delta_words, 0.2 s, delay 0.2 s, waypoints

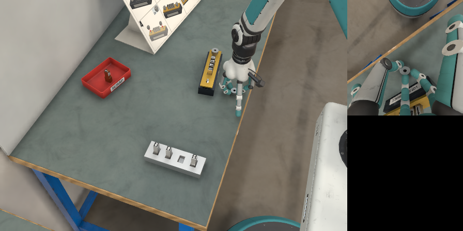R 212 908 805, 0 100 0, -94 0 34, 25, tips 0 -18 147, 112 -36 130, 12 17 147, -12 17 147, -113 -37 129. Base. Camera 1783, 0 80 61, 100 0 0

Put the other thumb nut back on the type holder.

R cw 1 close 17t500506498i500500500m498496500r501497500l500500500 B500500500
